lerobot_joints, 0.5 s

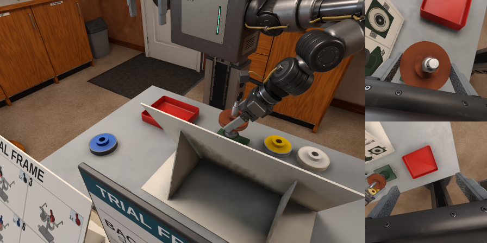R joints 151 -11 -123 81 -50 65 -172, 455 42 370, 0 0 -100, 0 -100 0, 110. L joints -29 111 14 131 -32 17 -109, 393 328 113, 15 -55 -82, -96 -26 0, 89. Torso joints 708. Camera 921 572 553, -59 -50 -63, -65 76 1
{"right_j1.pos": 150.8, "right_j2.pos": -10.6, "right_j3.pos": -122.9, "right_j4.pos": 81.4, "right_j5.pos": -50.5, "right_j6.pos": 65.2, "right_j7.pos": -172.1, "right_grip.pos": 100, "left_j1.pos": -29.4, "left_j2.pos": 111.4, "left_j3.pos": 13.8, "left_j4.pos": 130.9, "left_j5.pos": -32.1, "left_j6.pos": 16.8, "left_j7.pos": -109.2, "left_grip.pos": 81, "t1.pos": 707.6}

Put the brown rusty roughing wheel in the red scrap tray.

{"right_j1.pos": 150.8, "right_j2.pos": -10.7, "right_j3.pos": -122.9, "right_j4.pos": 81.4, "right_j5.pos": -50.5, "right_j6.pos": 65.2, "right_j7.pos": -172.0, "right_grip.pos": 100, "left_j1.pos": -22.1, "left_j2.pos": 111.9, "left_j3.pos": 13.8, "left_j4.pos": 131.2, "left_j5.pos": -35.4, "left_j6.pos": 21.6, "left_j7.pos": -105.9, "left_grip.pos": 72, "t1.pos": 707.7}
